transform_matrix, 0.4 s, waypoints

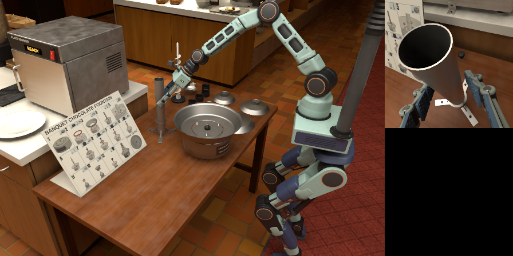R 734 71 205, 60 28 -74, 42 -91 0, 61. Base. Camera 151 1313 923, 27 -80 -54, -95 -33 1
matrix: 0.674 0.424 0.605 0.734 0.314 -0.906 0.285 0.071 0.669 -0.002 -0.744 0.205; gripper: 0.061
base: 0.000 0.000 0.000

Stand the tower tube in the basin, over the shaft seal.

matrix: 0.681 0.413 0.604 0.736 0.306 -0.911 0.277 0.072 0.665 -0.004 -0.747 0.203; gripper: 0.064
